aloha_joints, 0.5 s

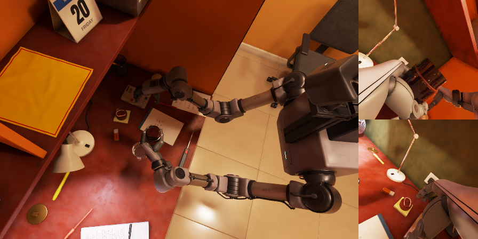R joints 40 -6 92 0 -86 0, 670 -213 173, 15 8 -99, 99 5 16, 89, tips 15 -5 124, 25 98 126, 5 99 125, -15 98 122, -38 93 108. L joints 33 -10 89 66 -69 31, 622 -39 243, -21 -98 -4, -98 21 -5, 23, tips 15 -22 122, 22 -64 124, 5 -55 122, -12 -62 120, -34 -75 109. Torso joints 339. Base. Camera 626 294 1125, -11 -40 -91, -99 -4 14
[0.578, -0.168, 1.551, 1.159, -1.202, 0.543, 0.24, 0.015, -0.022, 0.122, 0.022, -0.064, 0.124, 0.005, -0.055, 0.122, -0.012, -0.062, 0.120, -0.034, -0.075, 0.109, 0.701, -0.101, 1.599, -0.003, -1.500, 0.000, 0.92, 0.015, -0.005, 0.124, 0.025, 0.098, 0.126, 0.005, 0.099, 0.125, -0.015, 0.098, 0.122, -0.038, 0.093, 0.108, 0.339, 0.000, 0.000, 0.000]

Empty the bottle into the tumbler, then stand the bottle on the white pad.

[0.587, -0.162, 1.543, 1.162, -1.200, 0.542, 0.09, 0.019, -0.057, 0.110, 0.020, -0.040, 0.116, 0.005, -0.052, 0.120, -0.012, -0.060, 0.120, -0.033, -0.071, 0.109, 0.708, -0.105, 1.587, -0.006, -1.492, 0.001, 0.92, 0.015, -0.005, 0.124, 0.025, 0.098, 0.126, 0.005, 0.099, 0.125, -0.016, 0.098, 0.122, -0.039, 0.096, 0.106, 0.339, -0.049, -0.002, -0.141]
